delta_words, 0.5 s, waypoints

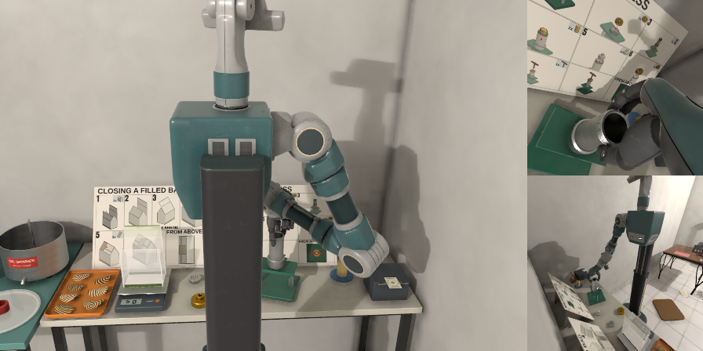R 56 732 1251, 3 100 -2, 39 1 92, 42, tips 15 15 124, 24 72 126, 6 72 126, -10 43 56, -22 42 51. Base. Camera 1688, 1 38 93, 100 -2 0

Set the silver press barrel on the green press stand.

R right 2 up 1 away 1 ccw 29 tipleft 1 open 5t500497500i500503500m500503500r500500500l501500500 B500500500
